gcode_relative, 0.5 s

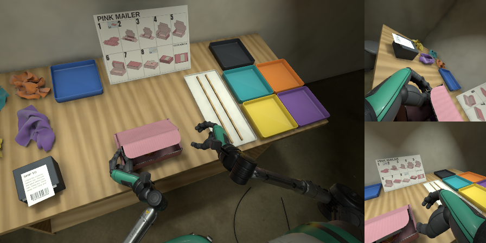R 473 -153 986, 48 46 -75, 77 -63 10, 44, tips 15 17 124, 24 76 125, 6 76 126, -10 40 66, -21 39 60. L 526 101 897, 95 -18 -25, -15 -98 13, 0, tips 14 -40 124, 25 -52 125, 7 -54 124, -10 -43 56, -22 -42 51. Base. Camera 185 103 1654, 45 -29 -84, -35 -93 13

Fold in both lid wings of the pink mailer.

T1 G91 G1 X10.4 Y31.2 Z13.2 A-10.4 B9.1 C11.8 S44.1
